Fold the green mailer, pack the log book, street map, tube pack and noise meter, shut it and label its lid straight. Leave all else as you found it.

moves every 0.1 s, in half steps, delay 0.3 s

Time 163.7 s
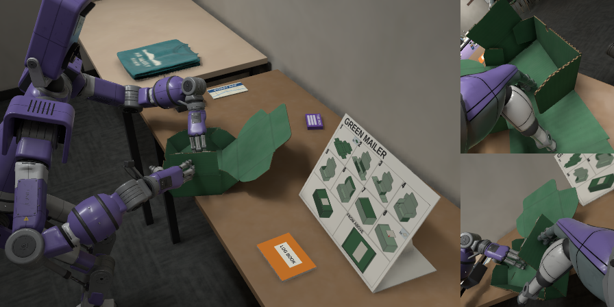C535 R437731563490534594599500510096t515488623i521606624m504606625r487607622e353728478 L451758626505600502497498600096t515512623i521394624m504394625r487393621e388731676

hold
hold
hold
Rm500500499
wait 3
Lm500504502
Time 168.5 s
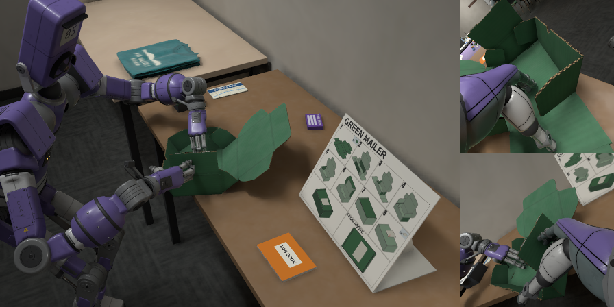C535 R437731563490534594599501511096t515488623i521606624m504606625r487607622e354740483 L452758626505600501497499600096t515512623i521394624m504396626r487393621e391728684

Lm500497499
hold
Lm501497499
hold
Rm501500500 Lm501498500
hold
hold
Lm500499500
Rm500501500
hold
hold
Lm499500500
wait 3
Lm500501500
hold
hold
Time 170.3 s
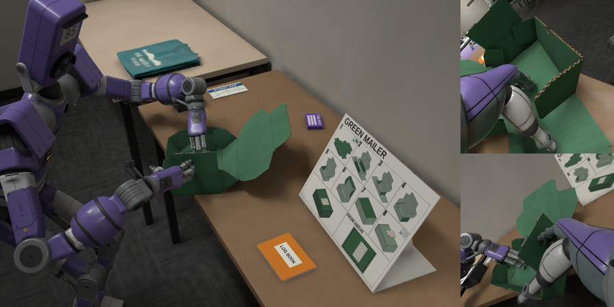C535 R437730562490534594599501511096t515488623i521606624m504606625r487607622e354740483 L452758626505600502497498600096t515512623i521394624m504393625r487393621e391728684

hold
Rm499500500
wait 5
Rm501500500 Lm501501501
hold
hold
hold
R500500500
hold
hold
hold
hold
Lm500502500
hold
hold
Lm500501500
hold
hold
Rm499500499
hold
hold
Rm500500501
hold
hold
Ri500499500
Rm501500500
hold
Ri500501500
hold
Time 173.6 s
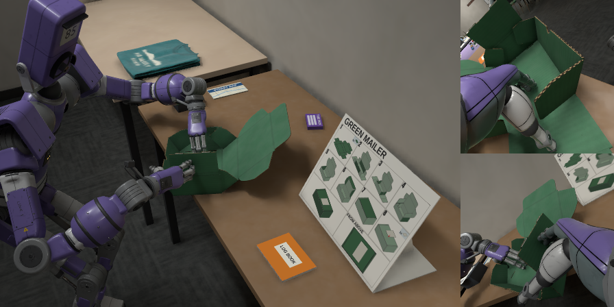C535 R437730562490534594599501511096t515488623i521606624m503606625r487607622e354740483 L452758626505600502497498600096t515512623i521394624m504394625r487393621e391728684

L502492500t500489501i500509501m500506500r500506500
L504474499499500504500t500483501i500515501m500512500r500512500
L513462499500502508500t500484501i500514500m500512500r500512500
L523462499499504512500t500486500i500512500m500512500r500512500
Ri500499500 L533466502498504516500t499487500i500513500m500512500r500512500
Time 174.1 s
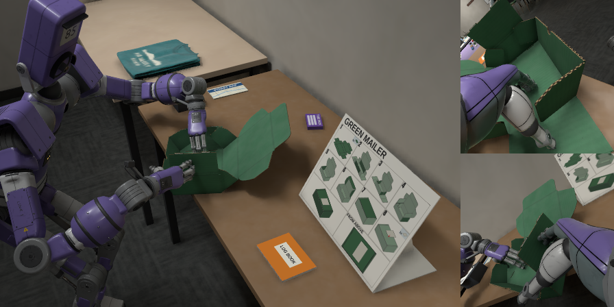C535 R437730562490534594599501511096t515488623i521606624m504606625r487607622e354740483 L452757626504600502497498600092t515506624i521400625m504398625r488397622e391728684

L541472502498504516500t500488500i500513500m500512500r500512500
L545478503498504516500t500489500i500512500m500512500r500512500
L545484503498504516500t500498500i500505500m500512500r500512500
Ri500501500 L545488503497504514500t500498500i500504500m500505500r500505500
L547490501497504514500t500498500m500504500r500504500
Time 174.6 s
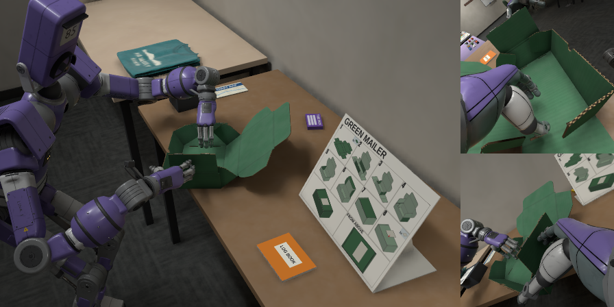C535 R437730563490534594599501511096t515488623i521605624m504606625r487607622e354740483 L459748626492600501501500600049t515484624i521422625m504418625r488417621e402724678

L548494499499504514500
L549496500499504514500t500499500i500501500m500501500
L541496500500504510500t500492499i500506499m500503499
L521498499t500499500i500501500m500501500
Lt500493499i500503500m500503500
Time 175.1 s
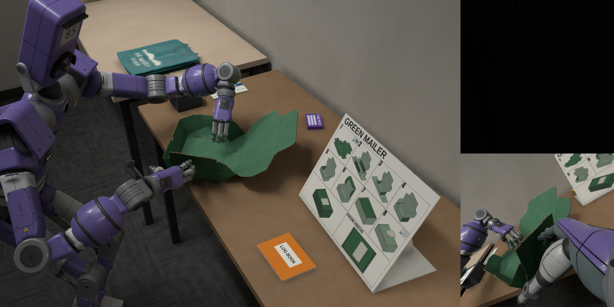C535 R437730563490534594599501511096t515488623i521606624m504606625r487607622e354740483 L471746627478598498504503600037t515480624i521428625m504427625r488427622e415717667

Lt500503501i500497501m500499501
hold
hold
L499480504500504498500e502486509
L498460508501508496500e504472516
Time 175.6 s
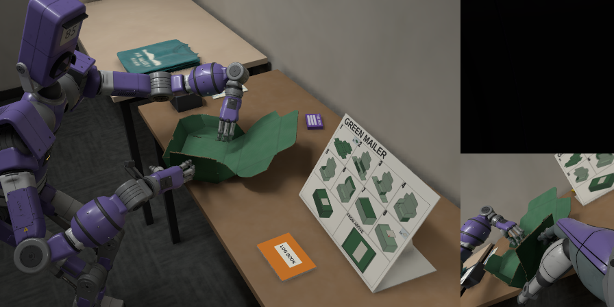C535 R437730563490534594599501511096t515488623i521606624m504606625r487607622e354740483 L474745627475597499506503600030t515475624i521430625m504429625r488427622e421711660

L501452511501508494500e507464514
L504462509501508496500e506466508
L507470514499510496500
L510476519499512494500
L514480526501512494500
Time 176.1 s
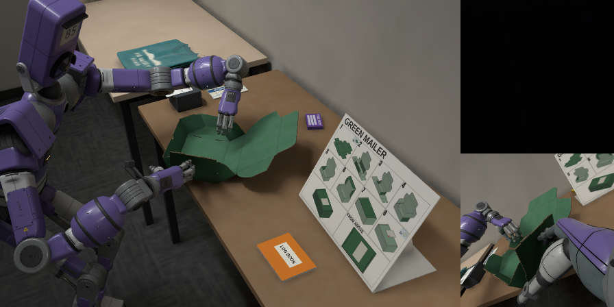C535 R437730562490534594599501511096t515488623i521606624m504606625r487607622e354740483 L474739628477597500510502599035t515479625i521428626m504428626r488427622e422707662

L519484533501512494500
L519492533501512494500
L517500531501510494500
L515516524501508494500
L516532520501506496500
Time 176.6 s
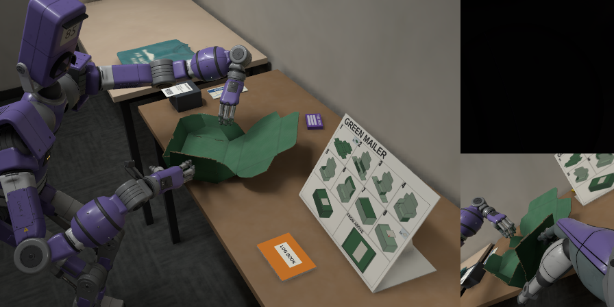C535 R437730562490534594599501511096t515488623i521606624m504606625r487607622e354740483 L478732635483598502521501598035t515479625i521428626m504428626r488427622e424699661

L512538509501504496500
L508538502
L506540499
L506540499
L504524499
